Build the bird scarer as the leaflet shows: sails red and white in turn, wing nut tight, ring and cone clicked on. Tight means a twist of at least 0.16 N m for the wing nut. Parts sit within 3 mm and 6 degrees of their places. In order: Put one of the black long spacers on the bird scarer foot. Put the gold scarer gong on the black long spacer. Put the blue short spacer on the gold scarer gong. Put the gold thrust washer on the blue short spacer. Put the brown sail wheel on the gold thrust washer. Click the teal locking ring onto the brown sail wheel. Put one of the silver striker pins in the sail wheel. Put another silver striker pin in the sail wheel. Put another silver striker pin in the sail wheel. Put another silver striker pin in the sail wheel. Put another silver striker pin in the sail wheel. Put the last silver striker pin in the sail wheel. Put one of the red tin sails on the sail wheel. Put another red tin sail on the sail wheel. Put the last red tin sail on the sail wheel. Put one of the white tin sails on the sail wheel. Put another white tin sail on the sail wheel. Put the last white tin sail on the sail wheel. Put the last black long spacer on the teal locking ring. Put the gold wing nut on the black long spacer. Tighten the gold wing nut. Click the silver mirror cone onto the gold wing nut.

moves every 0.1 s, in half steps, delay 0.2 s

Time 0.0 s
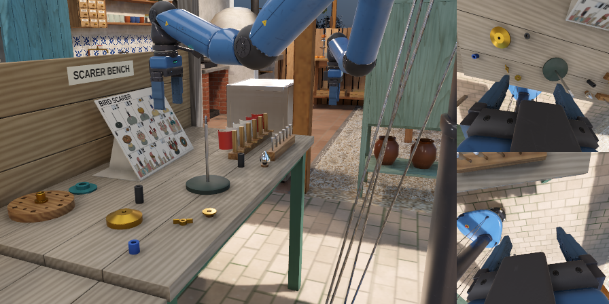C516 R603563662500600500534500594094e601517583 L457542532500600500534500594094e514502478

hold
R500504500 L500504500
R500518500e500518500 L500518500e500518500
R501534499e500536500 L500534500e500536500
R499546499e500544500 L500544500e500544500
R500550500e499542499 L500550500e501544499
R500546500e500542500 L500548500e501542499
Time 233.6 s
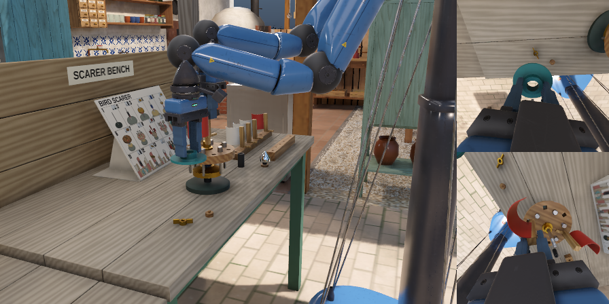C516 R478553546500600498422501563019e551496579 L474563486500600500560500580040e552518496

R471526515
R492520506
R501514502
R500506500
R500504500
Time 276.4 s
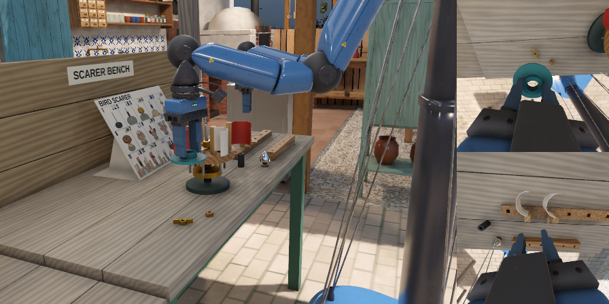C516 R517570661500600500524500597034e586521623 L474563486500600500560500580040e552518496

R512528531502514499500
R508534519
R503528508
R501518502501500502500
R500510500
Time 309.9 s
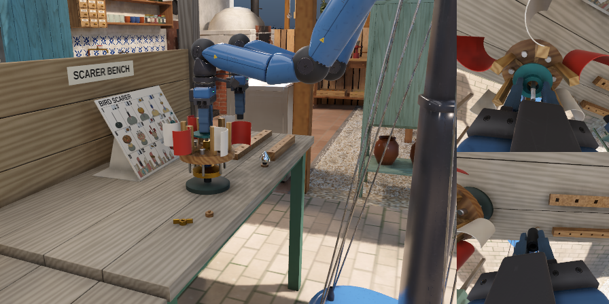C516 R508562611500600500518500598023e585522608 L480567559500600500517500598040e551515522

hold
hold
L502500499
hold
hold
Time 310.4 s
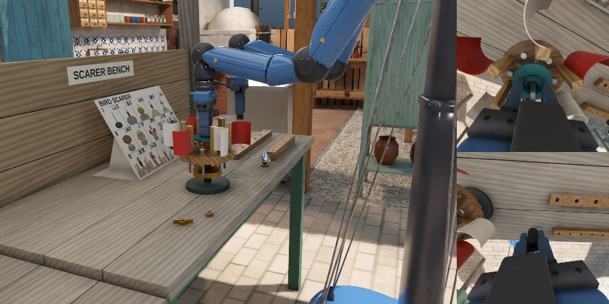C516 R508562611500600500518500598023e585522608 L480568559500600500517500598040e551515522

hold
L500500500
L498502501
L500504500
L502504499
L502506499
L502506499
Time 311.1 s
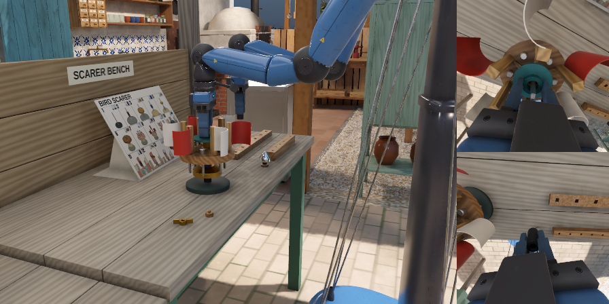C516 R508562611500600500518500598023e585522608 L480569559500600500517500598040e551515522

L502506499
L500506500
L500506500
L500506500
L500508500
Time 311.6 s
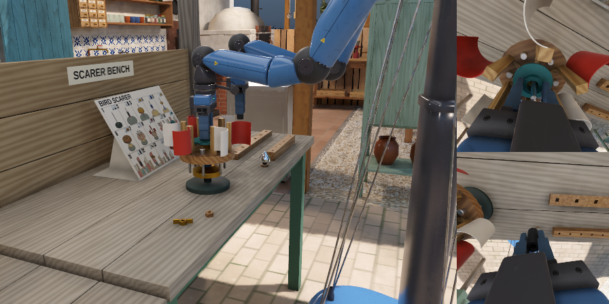C516 R508562611500600500518500598023e585522608 L480571559500600501517499598040e551515522

L500508500
L500508500
L500508500
L500508500
L498506501
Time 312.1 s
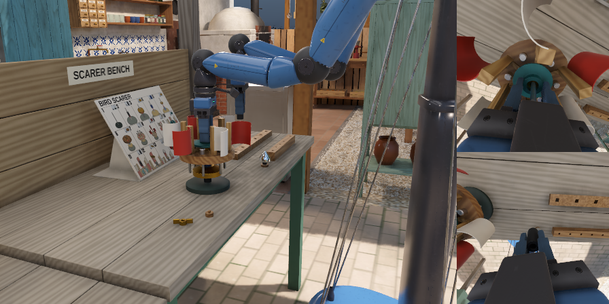C516 R508562611500600500518500598023e585522608 L480573559500600500517500598040e551515522

L500506500
L500504500
L500504500
L500506500
hold
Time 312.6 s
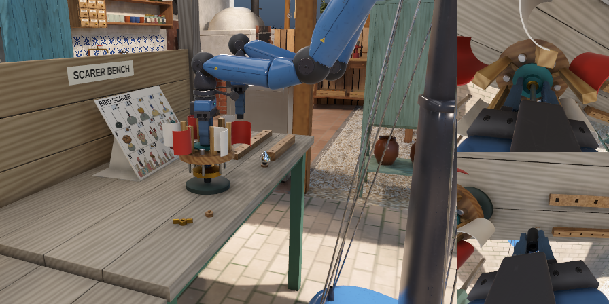C516 R508562611500600500518500598023e585522608 L480575559500600500517500598040e551515522

hold
hold
L499502498
L499500498
L499498498
hold
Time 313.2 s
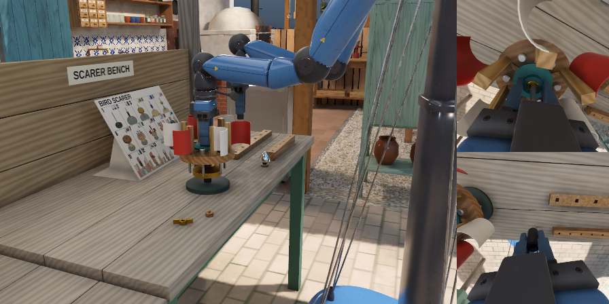C516 R508562611500600500518500598023e585522608 L481575559500600500517500598040e551515522

L499496498
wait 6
L499498498500500500514
L499498498500500500512
hold
hold
L500488500
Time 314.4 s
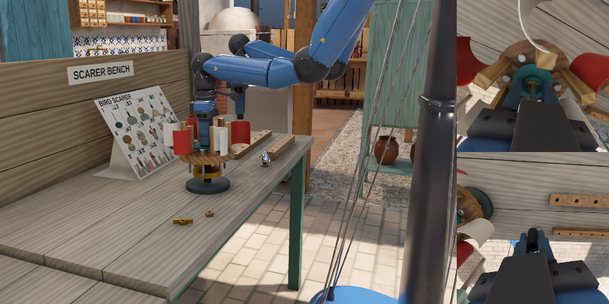C516 R508562611500600500518500598023e585522608 L480575559500600500517500598053e551515522

L501474502
L501456502
L501444502
L502430503
L502422499
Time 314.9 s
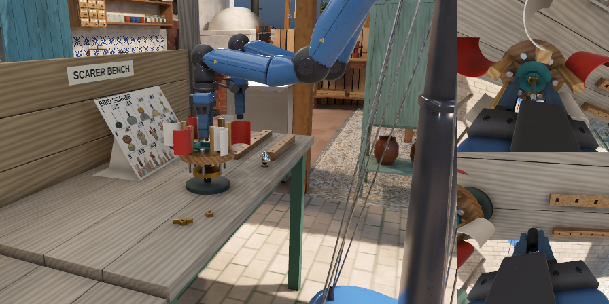C516 R508562611500600500518500598023e585522608 L480566559500600500517500598052e551515522

L495430479500498500500
L486448456500496500500
L483476434500496500500
L481500420500494500500
L484508414500494500500
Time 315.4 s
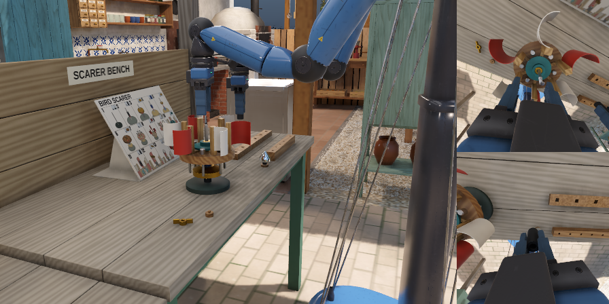C516 R508562611500600500518500598023e585522608 L478550550499600501515499599052e549514519

L487506414500494500488
L488506416499494498500
L485508418498494501500
L482516418498494501500
L480524419498494501500
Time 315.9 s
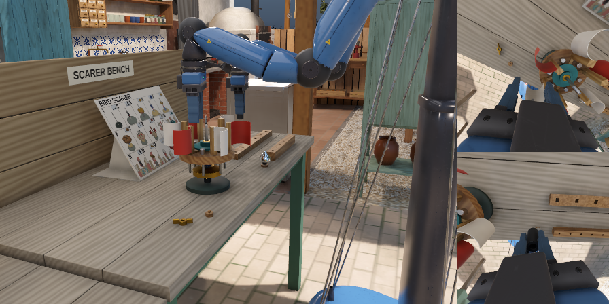C516 R508562611500600500518500598023e585522608 L474553526499600501509499600045e550516510

L483534427500492500500
L487542431500490500500
L485546433498492501500
L483550434497492499500
L486552434499490498500
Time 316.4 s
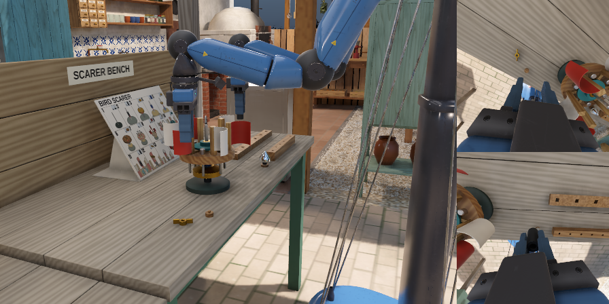C516 R508562611500600500518500598023e585522608 L470563506499600501502499600040e549516503

L490554439500490500500
L493566459
L497578478
L502580492
L503578498
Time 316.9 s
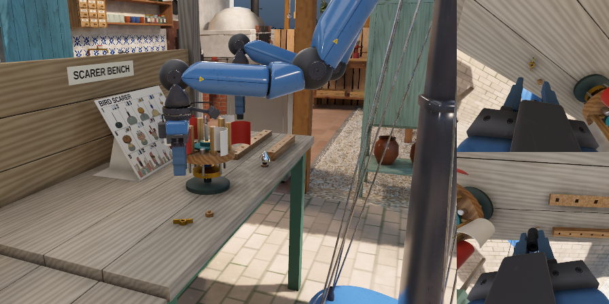C516 R508562611500600500518500598023e585522608 L468581492501600501496500600040e547515498

L504568502
L501554504
L499536503
L500520500
L500508500
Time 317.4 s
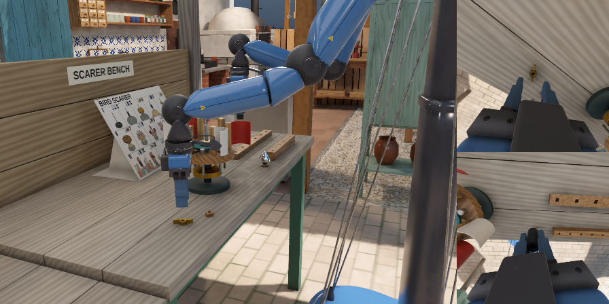C516 R508562611500600500518500598023e585522608 L468598492500600500496500600040e543513498

L500504500
hold
hold
hold
L500504500
L500508500
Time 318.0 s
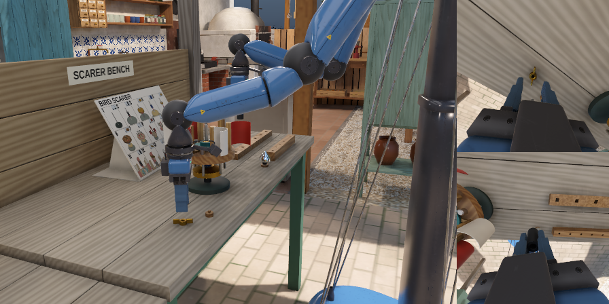C516 R508562611500600500518500598023e585522608 L468600492500600500496500600040e542512497

L500512500
L500514500
L500518500
L500522500
L499524498
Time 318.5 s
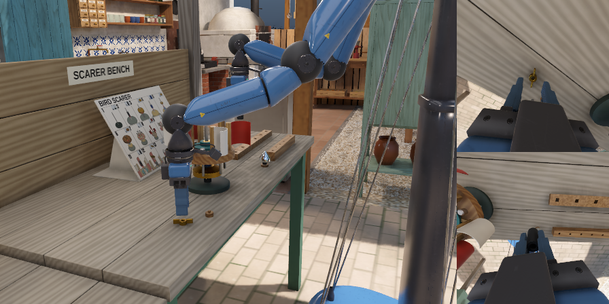C516 R508562611500600500518500598023e585522608 L468603492500600500496500600040e540511497

L499524498
L499520498
L502514499
L503510501
L500506500
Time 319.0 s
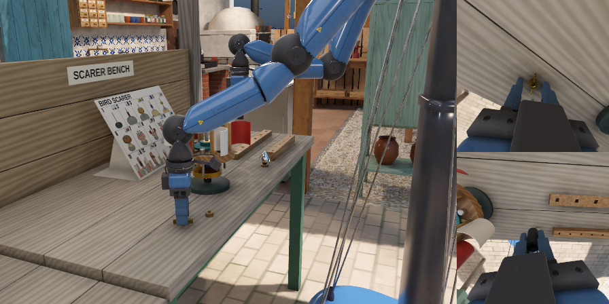C516 R508562611500600500518500598023e585522608 L468609492500600500496500600040e534506497

L500502500
L501502502
hold
L500500500500500500468
hold
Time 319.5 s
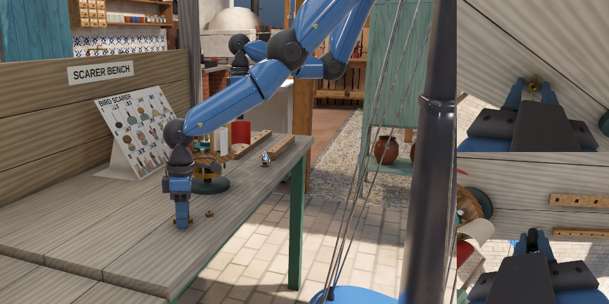C516 R508562611500600500518500598023e585522608 L468611492500600500496500600040e532505497

hold
hold
hold
hold
hold
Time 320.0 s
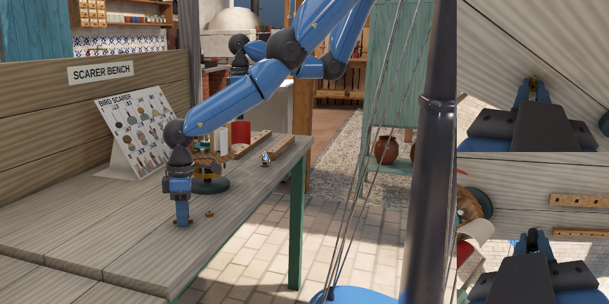C516 R508562611500600500518500598023e585522608 L468611492500600500496500600018e532504497

hold
R501498497 L500488500
R497494492 L498474501
R496490488499500503500 L500464500
R494488485 L500458500500496500500
R490486478 L500466500500484500500
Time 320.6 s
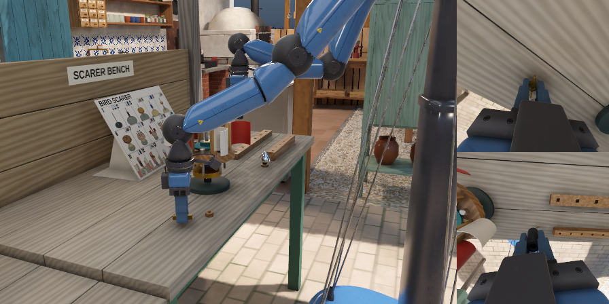C516 R507561610499600500518500598023e585522607 L467606492500600500496500600018e538509497

R486482473 L500476500500474500500
R482482471499500503500 L500482500500466500500
R482482471 L498482501500464500500
R486484473499500503500 L498480501502464499500
R488482476 L498478501500464500500
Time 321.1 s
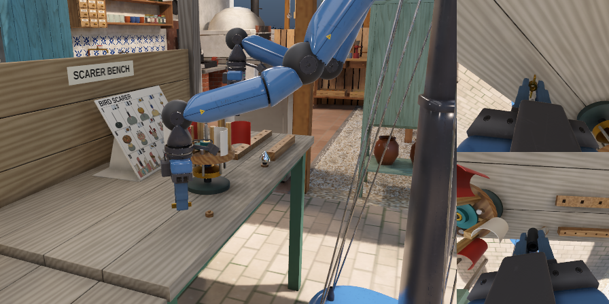C516 R503557603498600500518501598023e581521605 L467599492500600500471500596018e542512498

R488480476499500503500 L500478500500464500500
R487480475 L500476500500464500500
R486480473499500503500 L499476498500464500500
R485482474 L498478497500464500500
R487484475 L499478498500462500500
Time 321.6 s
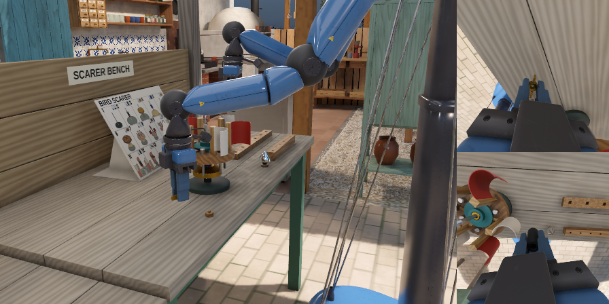C516 R500552595496600500518501598023e577519603 L467592492500600500439500580018e544513498

R487486475 L500476500500464500500
R485490474 L500476500500464500500
R485494471 L499474498500464500500
R485494471 L500472500502464499500
R483492473499500498500 L500470500502464499500
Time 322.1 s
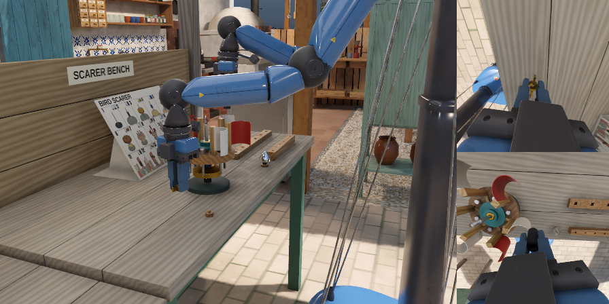C516 R496549588496600500518501598023e573517600 L467586492499600500415500553018e546514498

R485494471 L497468502500464500500
R487494470 L496468505500464500500
R486494469500500500500 L497468507500464500500
R483494468 L496468505500464500500
R484494470499500498500 L496468505500464500500
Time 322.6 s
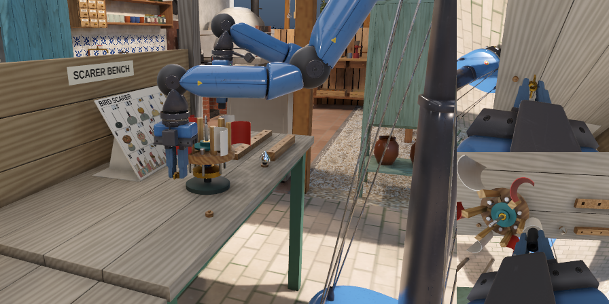C516 R491547579497600499518501598023e568514596 L466577493500600500402499520018e546514498

R487494470 L497466507499464498500
R487496470 L497466507499464498500
R484494470500500500500 L496466505500464500500
R484494470 L498470504500464500500
R485496471502500499500 L499472506500464500500
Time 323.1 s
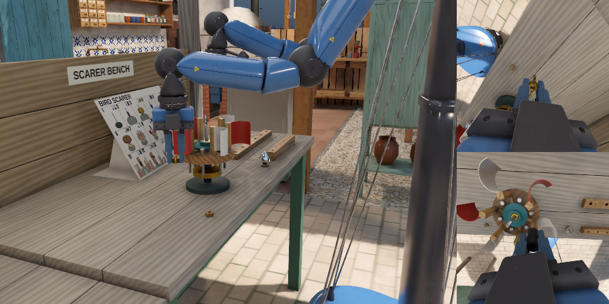C516 R487546571498600499518501598023e562510592 L465568494500600500401500485018e545514498

R485498471501500497500 L498472508500464500500
R482498471 L496472512500464500500
R482498471 L495470521500464500500
R483498473500500500500 L495468528500464500500
R488502479 L496468532500464500500
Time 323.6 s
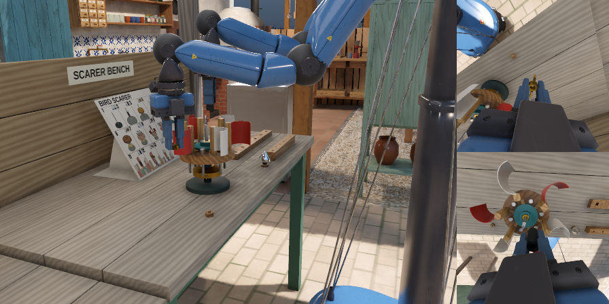C516 R483545563499600500518500598023e557505588 L464560497500600500413500451018e543513500

R491506487499500498500 L497470534502464499500
R495508493 L498476528502470499500
R499508498500500500500 L499480523500478500500
L500484517500484500500
R501502502 L501490512500488500500
